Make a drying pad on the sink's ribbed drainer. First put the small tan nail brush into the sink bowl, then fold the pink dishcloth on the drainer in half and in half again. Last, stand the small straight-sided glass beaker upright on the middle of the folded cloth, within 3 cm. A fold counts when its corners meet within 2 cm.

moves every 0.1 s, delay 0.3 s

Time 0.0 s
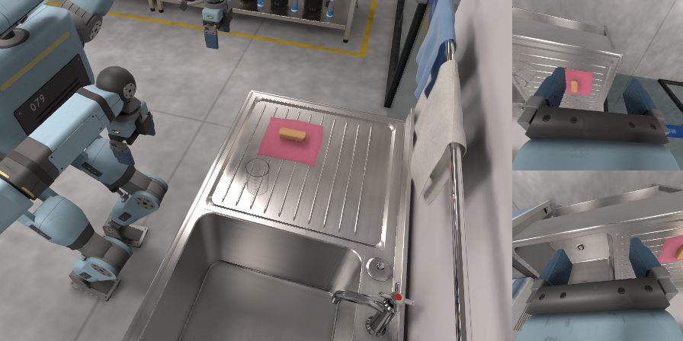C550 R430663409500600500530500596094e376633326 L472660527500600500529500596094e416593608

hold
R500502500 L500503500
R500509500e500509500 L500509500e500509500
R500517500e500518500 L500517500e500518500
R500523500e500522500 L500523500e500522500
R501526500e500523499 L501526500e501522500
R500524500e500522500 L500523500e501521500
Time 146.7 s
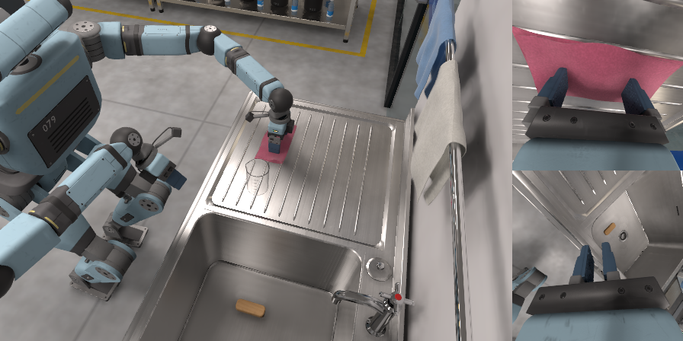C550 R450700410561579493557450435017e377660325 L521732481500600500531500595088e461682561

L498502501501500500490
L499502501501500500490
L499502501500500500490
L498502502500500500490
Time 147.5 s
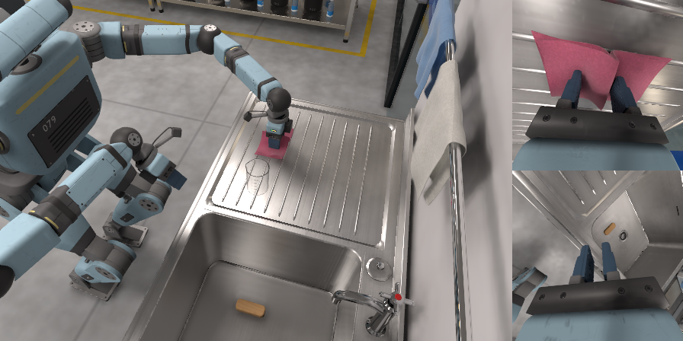C550 R450700410561579493557450435017e377660325 L520732482500600500531500595048e461682562

L500501501501500500490
L500501501501500500490
L500501500500500500490
L501502500500500500490
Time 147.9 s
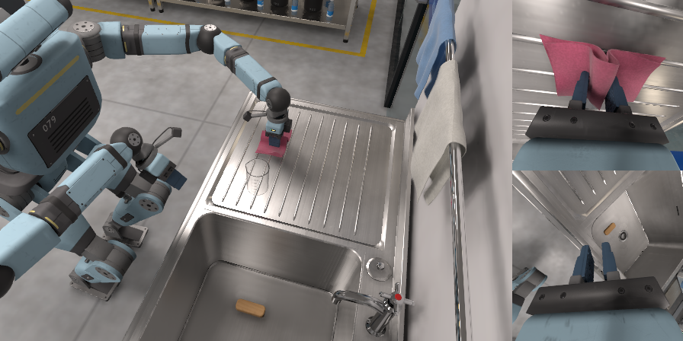C550 R450700410561579493557450435017e377660325 L520732482500600500531500595028e460682563

L501502501500500500490
L500501501500500500491
L500501501500500500491
L500502500500500500491
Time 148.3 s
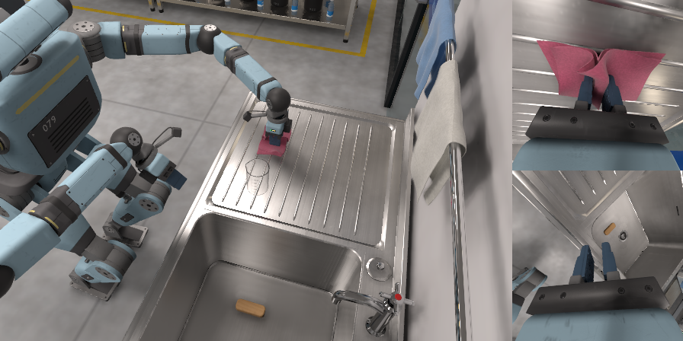C550 R450700410561579493557450435017e377660325 L520732482500600500531500595018e460682563

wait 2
L501496501
L501490501
L500487500
L499487500
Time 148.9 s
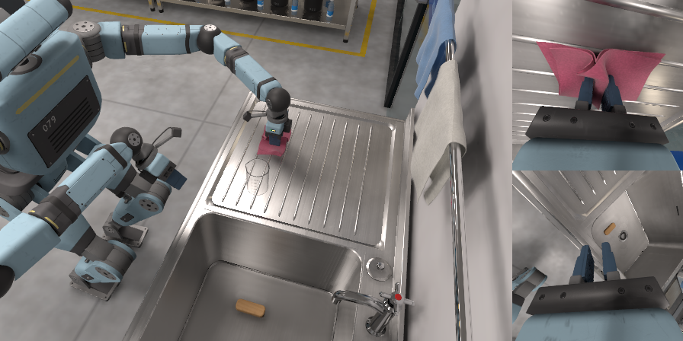C550 R450700410561579493557450435017e377660325 L519732482500600500531500595017e460682563

L500487500
L501488500
L500493500
L500498500e501495499
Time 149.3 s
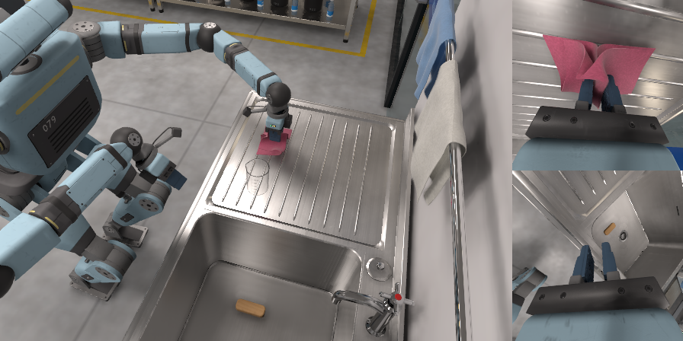C550 R450700410561579493557450435017e377660325 L519726482500600500531500595017e461680563

hold
hold
hold
L500506500
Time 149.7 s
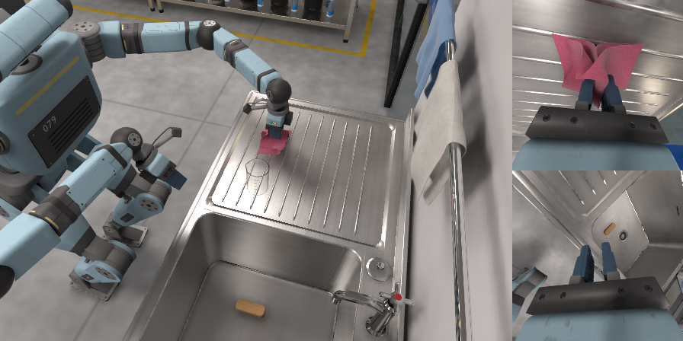C550 R450700410561579493557450435017e377660325 L520724482500600500531500595017e461678563

L500512500
L500514500
L500513500
L500513500
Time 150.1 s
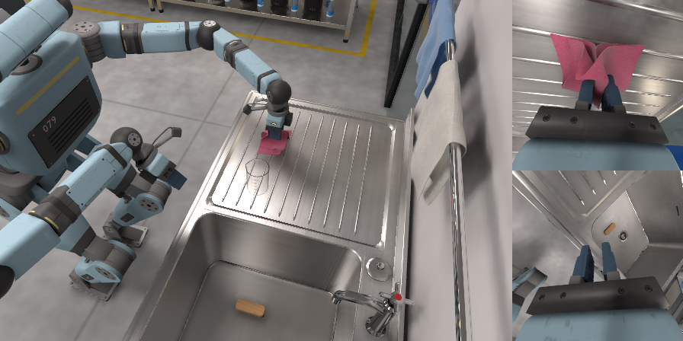C550 R450700410561579493557450435017e377660325 L520726482500600500531500595017e461678563

L500512500500500500510
L500508500
L501503500500500500522
hold
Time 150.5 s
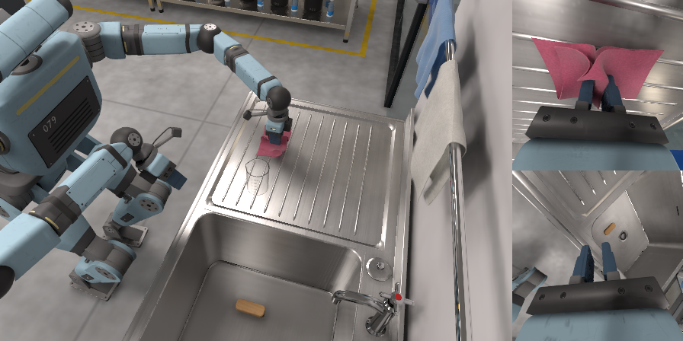C550 R450700410561579493557450435017e377660325 L520731482500600500531500595017e461681563

L501503500500500500512
L502503500
L502503499500500500512
hold
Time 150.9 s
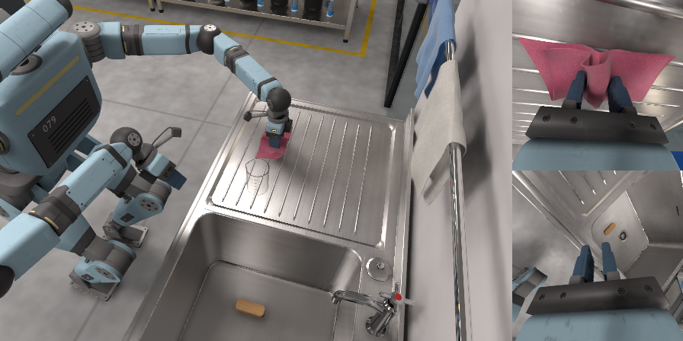C550 R450700410561579493557450435017e377660325 L520732482500600500531500595049e461682563

L501503500500500500512
L502503500
L502503500500500500512
hold
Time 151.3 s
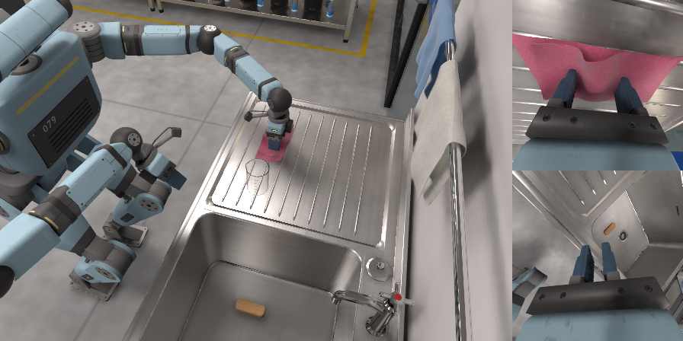C550 R450700410561579493557450435017e377660325 L520732482500600500531500595072e461682562

L502503500500500500508
hold
L502503499
hold
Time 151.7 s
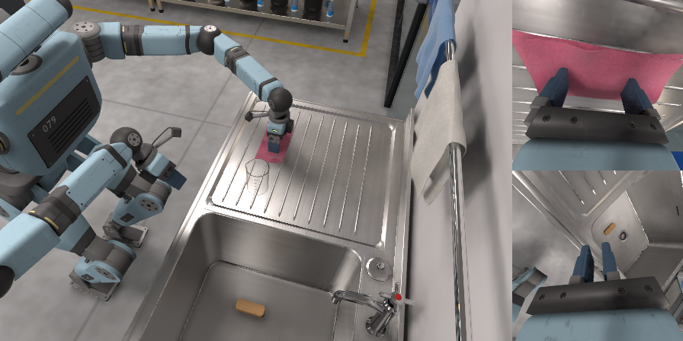C550 R450700410561579493557450435017e377660325 L521732482500600500531500595093e461682562

L501502499
L501497500
L501490500
L500482499
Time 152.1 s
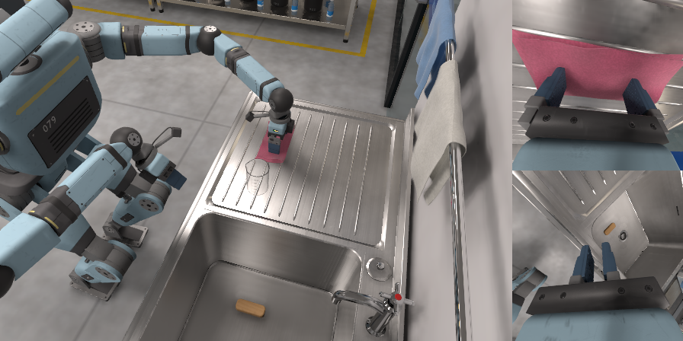C550 R450700410561579493557450435017e377660325 L521732482500600500531500595093e461682561

L499477499
L500478500e501485500
L501482500e501487499
L500489500
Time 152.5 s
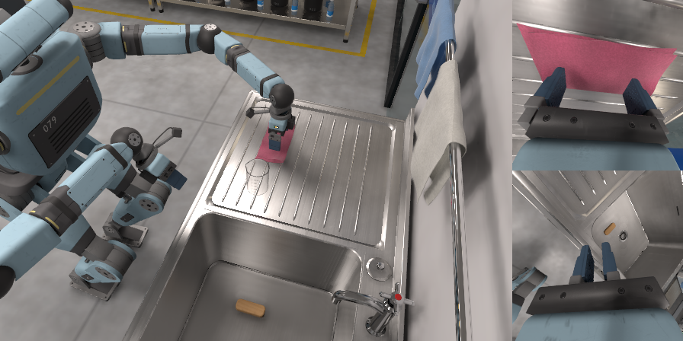C550 R450700410561579493557450435017e377660325 L522727481500600500531500595094e461680561

hold
hold
hold
L505510500500499500470
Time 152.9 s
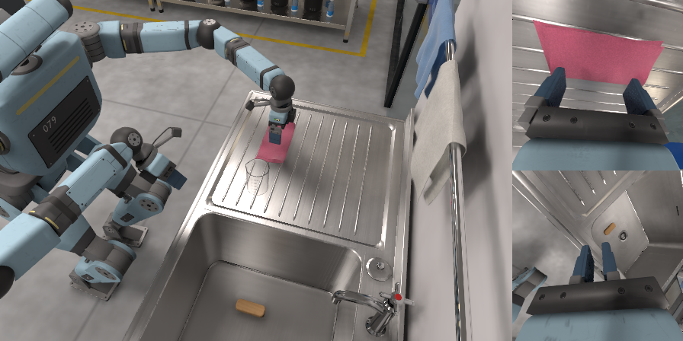C550 R450700410561579493557450435017e377660325 L522720481500600500531500595094e461675561

L509519499500499500460
L508524499500499500500
L506524500
L502519501
L500512500
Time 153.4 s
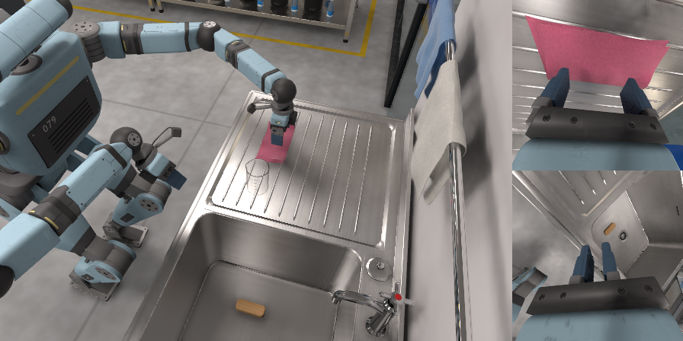C550 R450700410561579493557450435017e377660325 L524724481500600500531500595072e461678560

L500506499
hold
hold
hold
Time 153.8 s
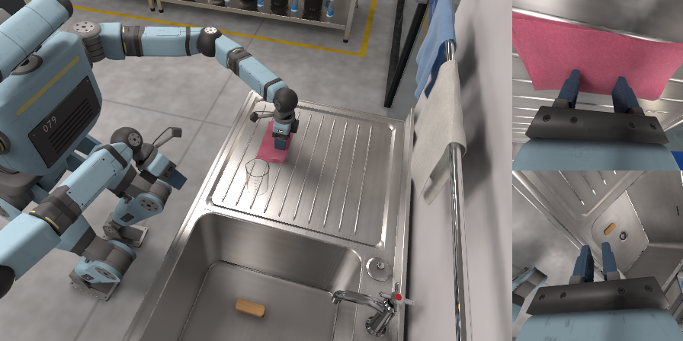C550 R450700410561579493557450435017e377660325 L525732481500600500530500595054e461682558

L500503500500500500490
L499503500500500500490
L499503501500500500490
L499503501500500500490
L498502501500500500490
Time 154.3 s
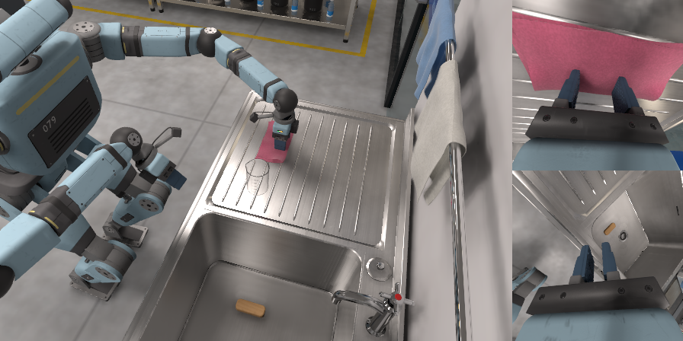C550 R450700410561579493557450435017e377660325 L525732481500600500530500595054e461682558

L498502500500500500490
hold
L500502501500500500497
L500502501500500500490
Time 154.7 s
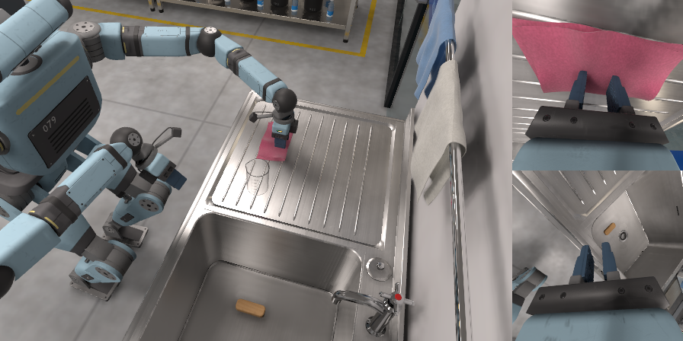C550 R450700410561579493557450435017e377660325 L524732481500600500530500595034e461682559

L500502501500500501490
L500502500500500501492
L500502500500500500494
hold
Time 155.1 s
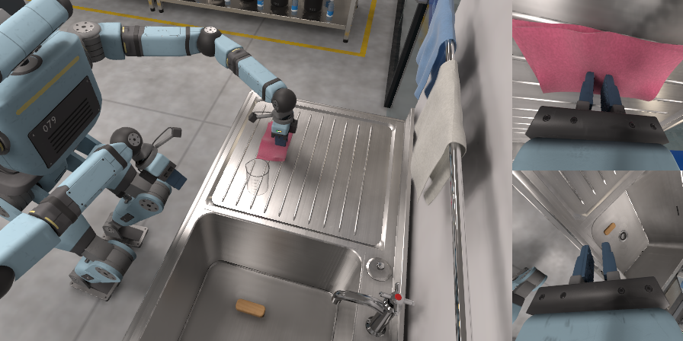C550 R450700410561579493557450435017e377660325 L524732481501600500530500595015e461682559

L500502501501500500495
hold
L501502500
hold
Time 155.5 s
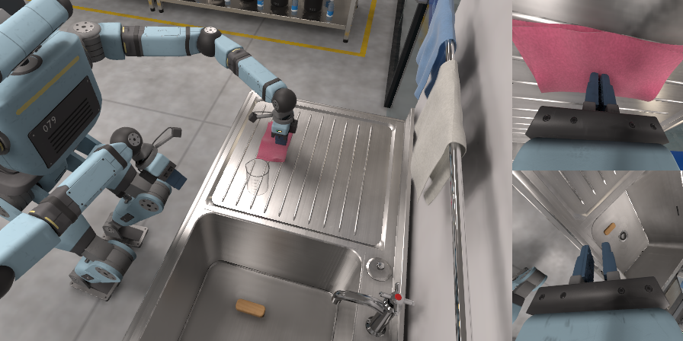C550 R450700410561579493557450435017e377660325 L524732481500600500530500595004e461682559

hold
L500497500
L500492500500500500540
L502490500
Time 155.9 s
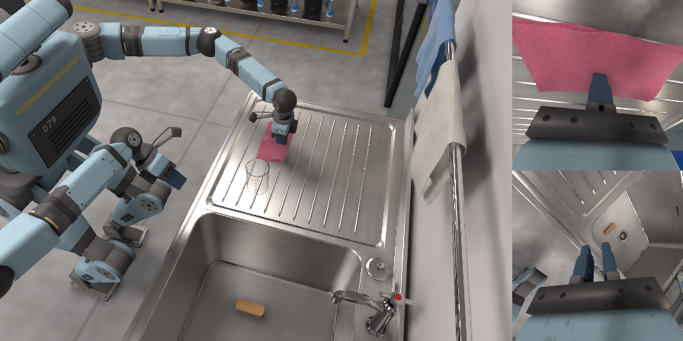C550 R450700410561579493557450435017e377660325 L524732481500600500530500595000e461682559

L504492499500500500540
L504496499500500500540
L504500498500500500540
L503503499500500500525
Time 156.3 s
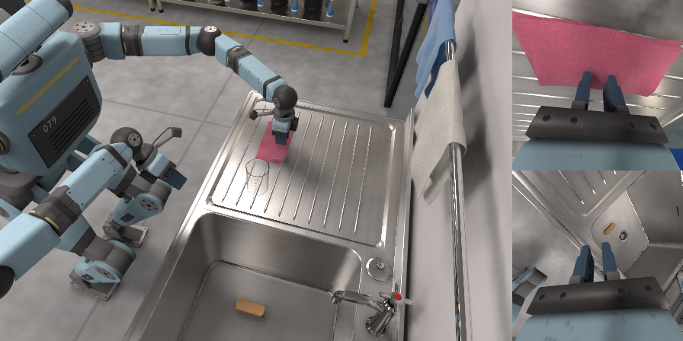C550 R450700410561579493557450435017e377660325 L525729481500600500530500595034e461681559

L501505500
L500506500e500498500
L500507500e500498500
L500506500e499504501
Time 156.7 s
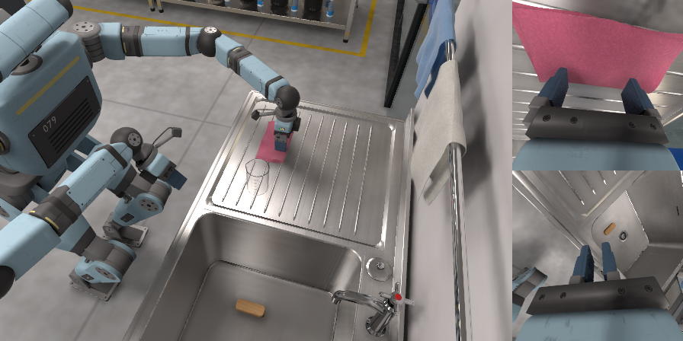C550 R450700410561579493557450435017e377660325 L526729481500600500530500595087e461681557

L500506500e499503501
L500504500e499502501
Le499502501
hold
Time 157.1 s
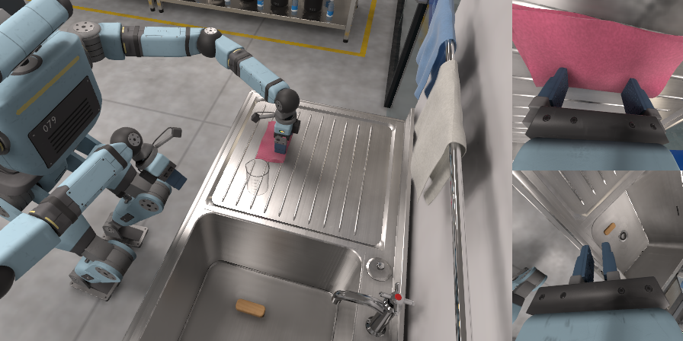C550 R450700410561579493557450435017e377660325 L526732481500600500530500595087e461681557

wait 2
L499503501500500500490
L499503501500500500490
L499503501500500500490
L498502500500500500490
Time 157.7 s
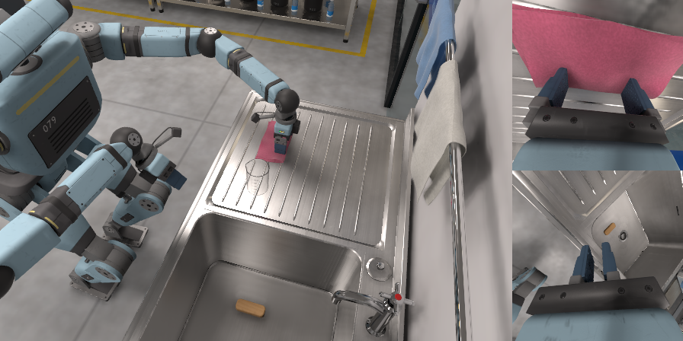C550 R450700410561579493557450435017e377660325 L526732481500600500530500595087e461681557

L498502501500500500490
L498502501500500500490
L498502501500500500490
L498502500500500500490
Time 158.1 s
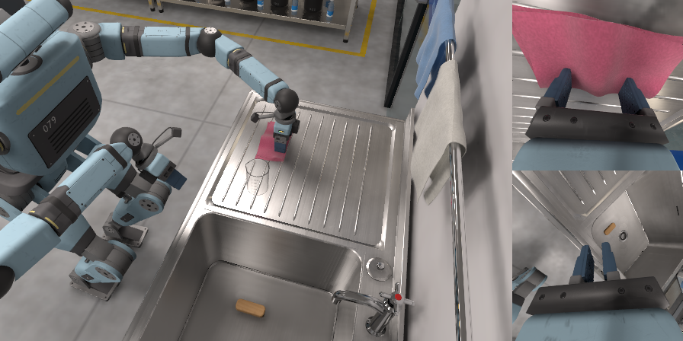C550 R450700410561579493557450435017e377660325 L526732481500600500530500595077e461681558

L499501500500499500490
L499501501500499501490
L499501501500500501490
L499501500500500500490
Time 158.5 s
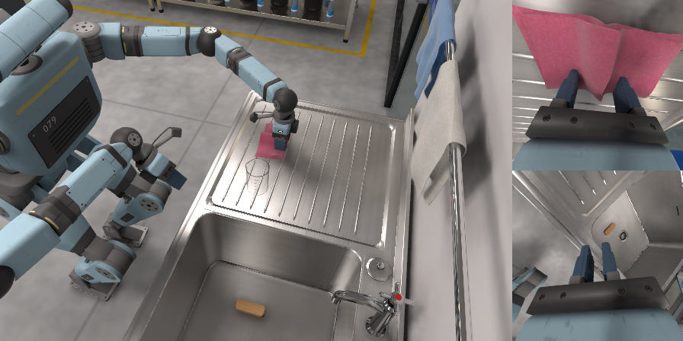C550 R450700410561579493557450435017e377660325 L525732481500600500530500595058e461681559

L500501500500500500490
L500501500500500500490
L500501500500500500490
L500501500500500500490
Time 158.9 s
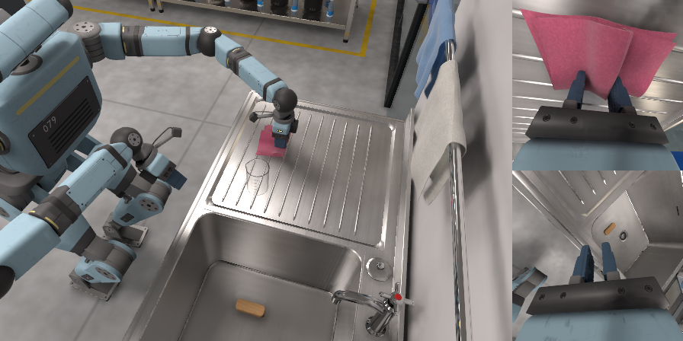C550 R450700410561579493557450435017e377660325 L525732481500600500529500596038e461681559

L500501500500500500490
L500501500500500500490
L500501500500500500492
L500501500501500500492
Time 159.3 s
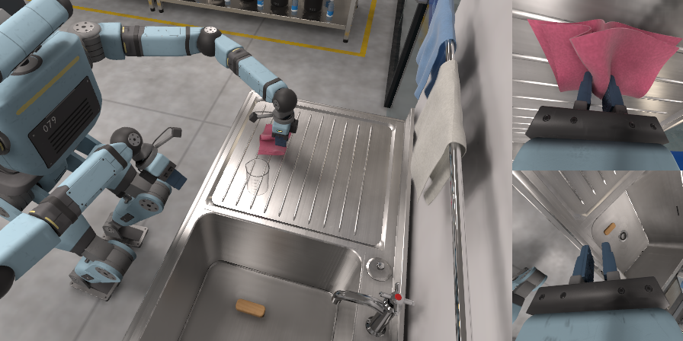C550 R450700410561579493557450435017e377660325 L525732481500600500529500596019e461681559

L501501500501500500492
hold
L500501500
hold
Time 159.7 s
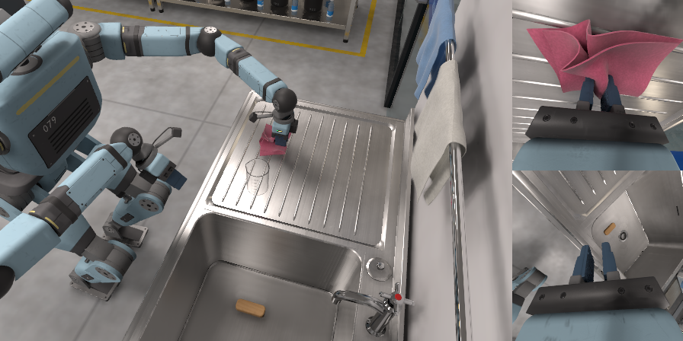C550 R450700410561579493557450435017e377660325 L524732481500600500529500596015e461681559

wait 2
L500496500
L500490500
L500487500
L500487500
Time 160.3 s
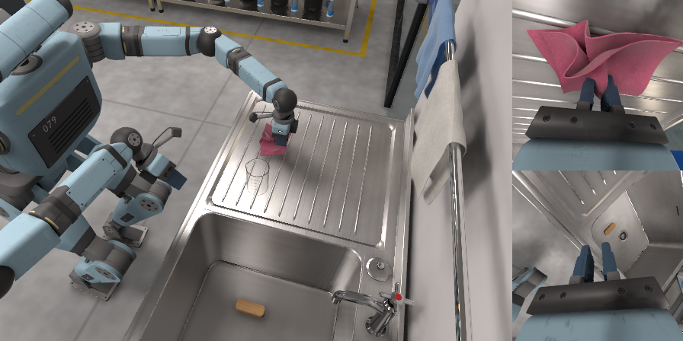C550 R450700410561579493557450435017e377660325 L525732481500600500529500596014e461681559

L500487500
L500488500
L500492500
hold
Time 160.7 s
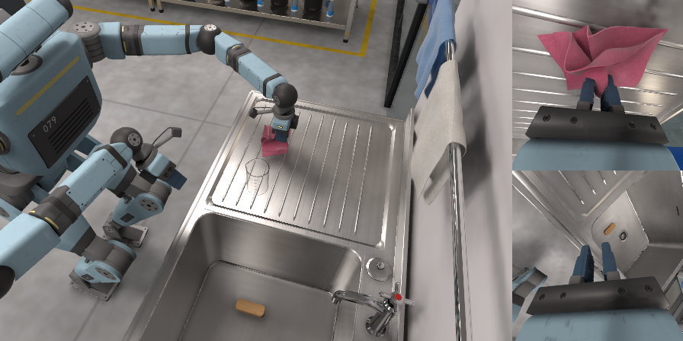C550 R450700410561579493557450435017e377660325 L524727481500600500529500596014e461679559

hold
hold
hold
hold
L500506500
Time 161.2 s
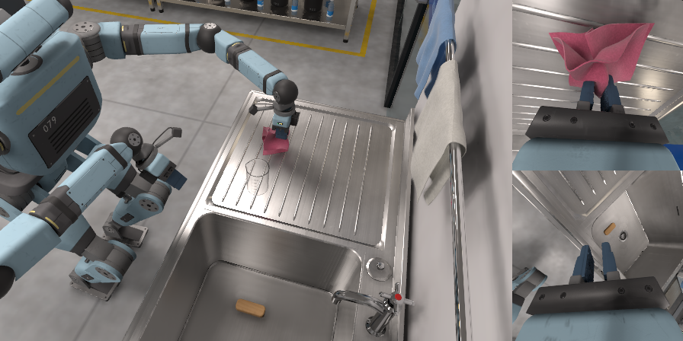C550 R450700410561579493557450435017e377660325 L524724481500600500529500596014e461678559

L500512500
L501514500e500504499
L501513500e500504499
L500512500e499504501
L499512500499501500511
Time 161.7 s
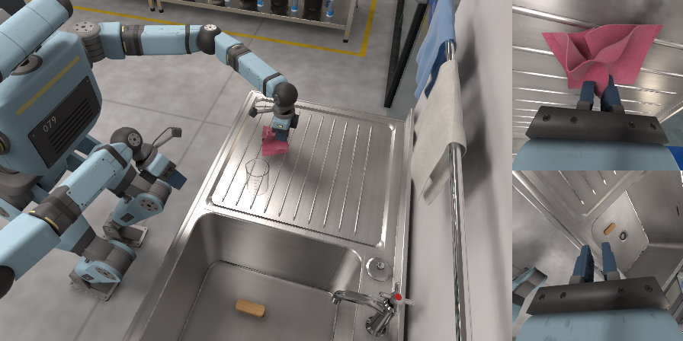C550 R450700410561579493557450435017e377660325 L524727481500600501529500596014e461679559

L500508500
L501503500500500500500
hold
L500502500500500500512
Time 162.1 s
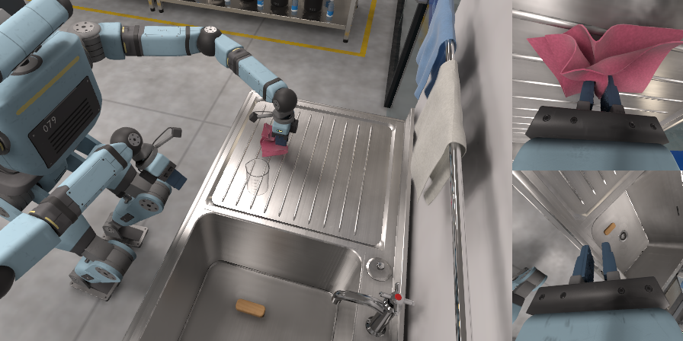C550 R450700410561579493557450435017e377660325 L525732481500600500530500595014e461681559

L500502500
L501502500500500500512
L501502499
L501502499501500500512
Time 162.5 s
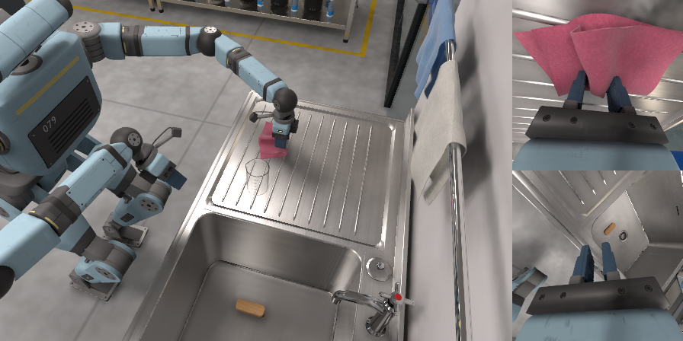C550 R450700410561579493557450435017e377660325 L525732481500600500530500595037e461681559

hold
L501502500500500500512
hold
L501502500500499500511
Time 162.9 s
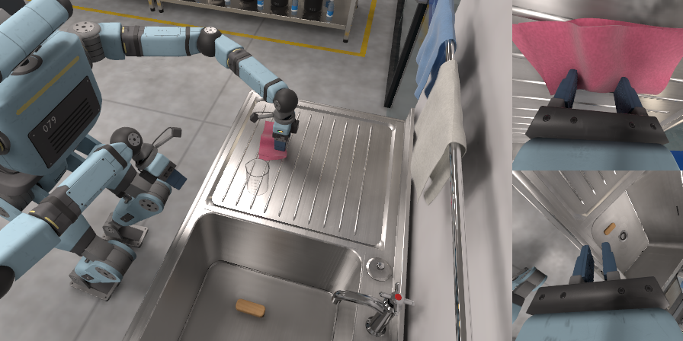C550 R450700410561579493557450435017e377660325 L525732481500600500530500595061e461681558

L502502500
L502502499500500500511
hold
L501502500
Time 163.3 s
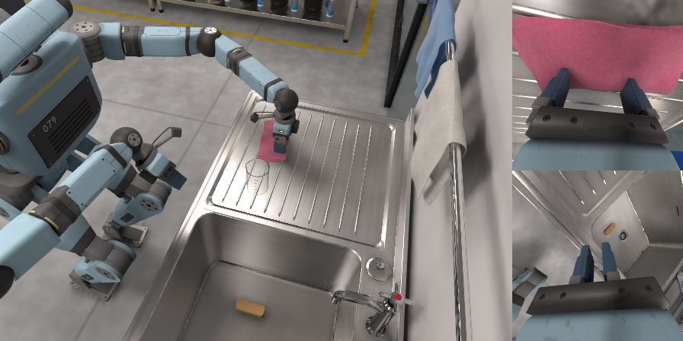C550 R450700410561579493557450435017e377660325 L526732481500600500529500596083e461681558

hold
L501501500
L501495500
L499487500500500500490
L493479502500500500487
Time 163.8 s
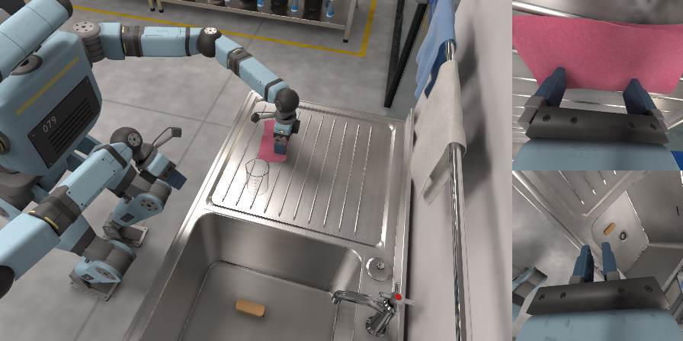C550 R450700410561579493557450435017e377660325 L526732481500600500530500596094e461681557

L487475504500500500476
L485476504
L487481504
L492489502e499492507
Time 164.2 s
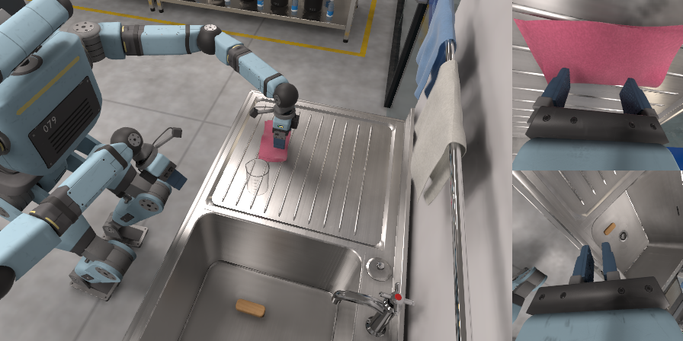C550 R450700410561579493557450435017e377660325 L524726481500600500530500596071e461679559

hold
hold
hold
hold
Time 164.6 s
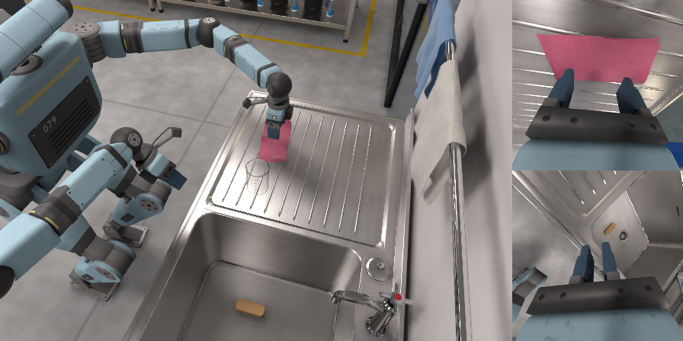C550 R450700410561579493557450435017e377660325 L519719483500600500530500595070e461675564

L498510496500495500471
L496520491500490500460
L496526491500491500460
L497526494500493500463
L498521497
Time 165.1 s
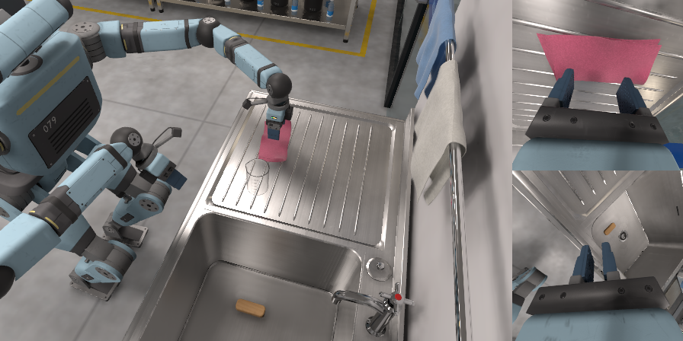C550 R450700410561579493557450435017e377660325 L519720482500600500527500596070e461676563

L500513499
L500506500
L500502502
L504502511500502500500
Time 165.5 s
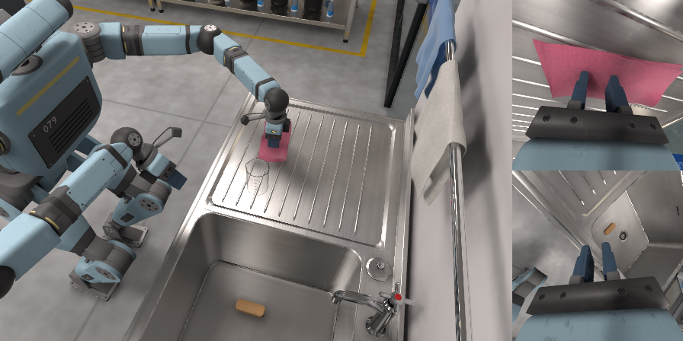C550 R450700410561579493557450435017e377660325 L518731479500600500516500599028e461682561

L508502521500504500500e498497513
L509502526500505500500e498496515
L509502526500505500500
L509502526500505500500
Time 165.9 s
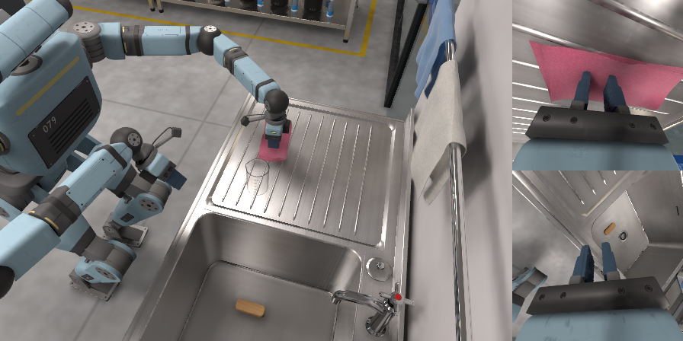C550 R450700410561579493557450435017e377660325 L518732481500600500517500598025e460682563

L509502526500505500500
L508502525501504500500
L508502523501503499500
L507502520500502499500
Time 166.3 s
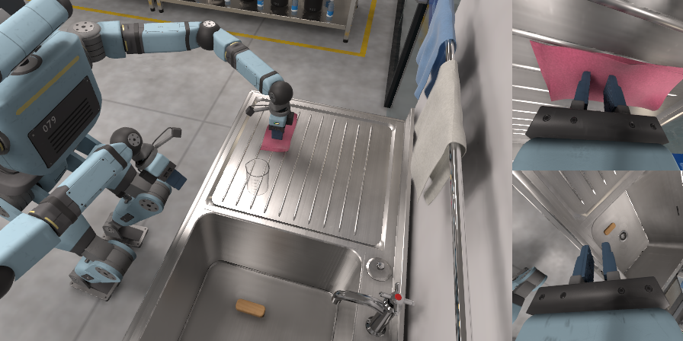C550 R450700410561579493557450435017e377660325 L522732492500600500525501597025e459681570

L506502518
L505502517
L505502516
L503502510e498497506
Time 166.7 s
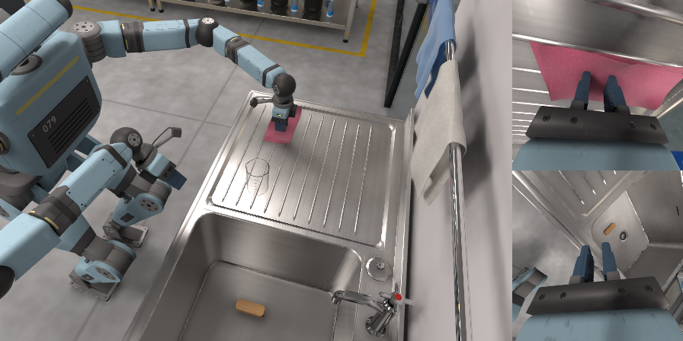C550 R450700410561579493557450435017e377660325 L525732501500600500529500596025e458681575

L502502504
hold
hold
L500502501
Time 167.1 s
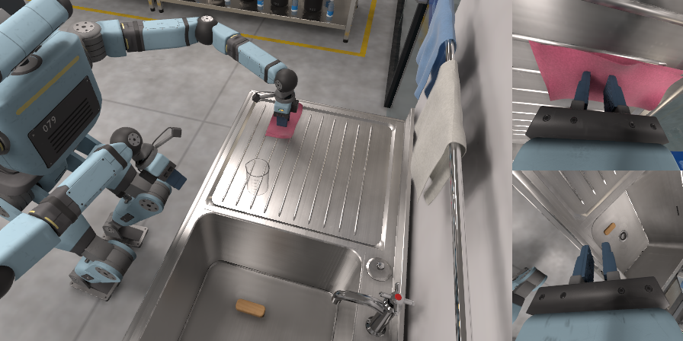C550 R450700410561579493557450435017e377660325 L527732507500600500530500596025e457681578

L500502500
L499502494500496500500
L498502488500491500500
L499502489500487500500
L501502493500485500500
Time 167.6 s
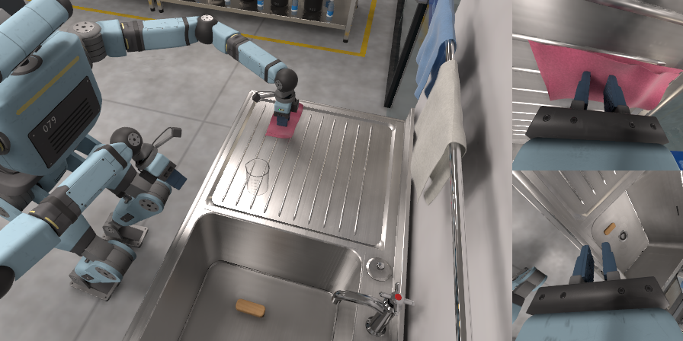C550 R450700410561579493557450435017e377660325 L527732507500600500530500596025e457681578

L502502496500484500500
L502502497500483500500
L502502497500483500500
L502502497500483500500e501497497
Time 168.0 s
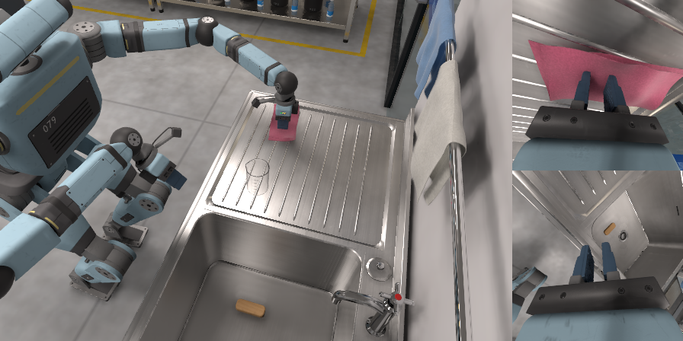C550 R450700410561579493557450435017e377660325 L527732503500600500512500599025e457681575

L502502498500483500500
L502502499500484500500
L503502504500489500500
L504502510500495500500
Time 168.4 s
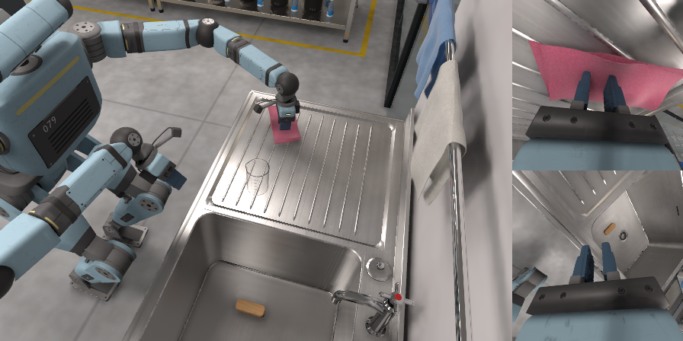C550 R450700410561579493557450435017e377660325 L528732502500600500486500599025e458681574

L505502513
L505502514
L504502514
L504502514
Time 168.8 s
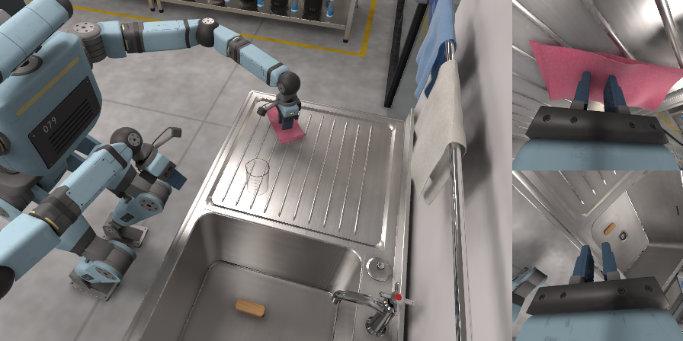C550 R450700410561579493557450435017e377660325 L529732504500600500470500595025e458681574

L505502515
L504502514
L502502508
L501502503
